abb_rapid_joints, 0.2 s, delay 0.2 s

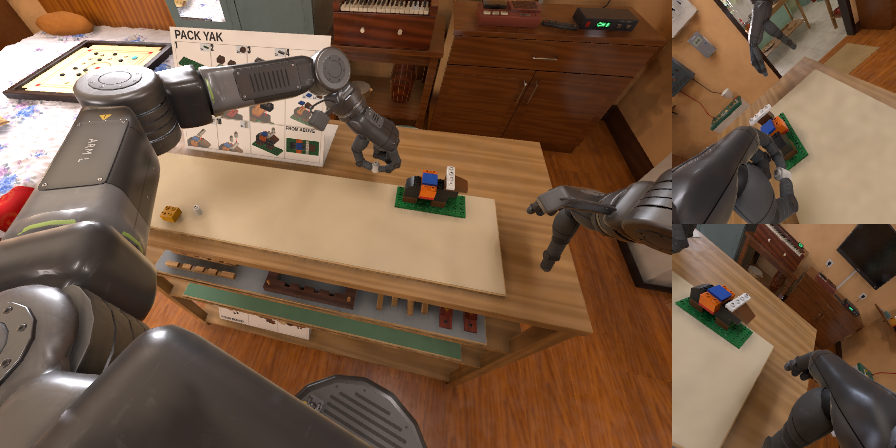R joints 99 47 -100 115 -123 63 -116, 501 -138 111, 0 0 -100, 97 24 0, 96, tips 15 -12 123, 21 106 124, 4 106 125, -13 107 122, -28 104 102. L joints 93 47 -95 80 121 -58 -56, 542 189 95, 1 -2 -100, -19 98 -2, 4, tips 18 -33 106, 19 -59 108, 7 -45 63, -10 -43 56, -22 -42 51. Torso joints 253. Base. Head 28 50. Camera 98 37 532, 51 30 -81, 47 -88 -4
T_ROB_R: MoveAbsJ [99.1,46.8,-100.3,115.0,-123.3,62.8,-115.7], vmax, fine, tool0;
T_ROB_R: g_MoveTo 96.0;
T_ROB_R: Set_thumb [15.0,-12.0,123.1];
T_ROB_R: Set_index [21.1,105.7,124.2];
T_ROB_R: Set_middle [4.0,106.2,125.3];
T_ROB_R: Set_ring [-12.5,106.7,121.6];
T_ROB_R: Set_little [-28.1,104.4,102.2];
T_ROB_L: MoveAbsJ [93.0,46.5,-95.4,80.2,120.8,-58.5,-56.1], vmax, fine, tool0;
T_ROB_L: g_MoveTo 3.8;
T_ROB_L: Set_thumb [18.2,-33.0,106.1];
T_ROB_L: Set_index [19.2,-58.9,107.9];
T_ROB_L: Set_middle [6.7,-44.6,63.1];
T_ROB_L: Set_ring [-9.7,-43.3,55.7];
T_ROB_L: Set_little [-22.0,-41.8,51.0];
Set_torso [252.9];
Set_base [0.0,0.0,0.0];
Set_head [27.9,49.9];

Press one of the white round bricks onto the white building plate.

T_ROB_R: MoveAbsJ [99.0,46.8,-100.4,115.0,-123.4,62.8,-115.6], vmax, fine, tool0;
T_ROB_R: Set_thumb [14.9,-11.9,123.1];
T_ROB_L: MoveAbsJ [96.5,33.0,-96.8,78.9,116.2,-52.0,-40.3], vmax, fine, tool0;
T_ROB_L: g_MoveTo 0.0;
T_ROB_L: Set_thumb [18.5,-37.9,103.2];
T_ROB_L: Set_index [20.2,-51.0,103.8];
T_ROB_L: Set_middle [6.7,-44.1,63.5];
T_ROB_L: Set_ring [-9.8,-43.5,55.5];
T_ROB_L: Set_little [-21.5,-41.5,51.3];
Set_base [0.1,0.0,0.0];
